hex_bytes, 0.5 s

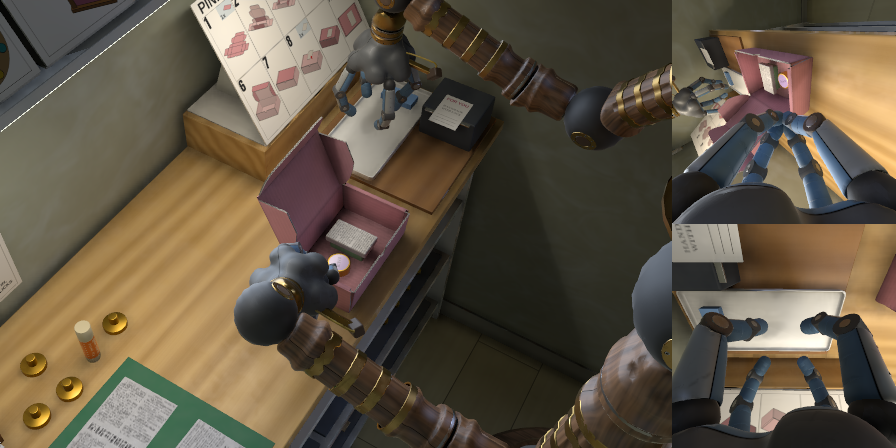R 114 1079 1218, -6 100 4, -97 -5 -26, 70, tips 0 -45 179, 45 0 179, 0 45 179, -44 0 179. L -4 1048 770, 19 67 72, 32 64 -69, 0, tips 0 7 179, 9 -2 181, 0 -11 179, -10 -2 180. Base. Camera 1983, 3 77 64, 100 -4 0

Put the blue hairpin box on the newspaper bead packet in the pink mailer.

5F363385A85286A7FDA42800800800800800800800800800800800800801800800800800800FFF800800800800800800800800800800800800800800800
